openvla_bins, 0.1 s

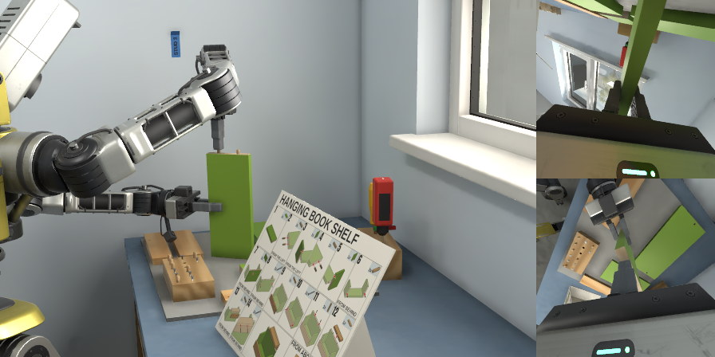R -120 -82 1836, 3 97 25, 44 -24 86, 0. L -120 67 1873, 95 3 -31, 31 -22 92, 18. Base. Camera 613, -3 -98 -22

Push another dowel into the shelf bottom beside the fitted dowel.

128 123 127 128 128 128 0 128 128 128 128 128 128 0 128 128 128
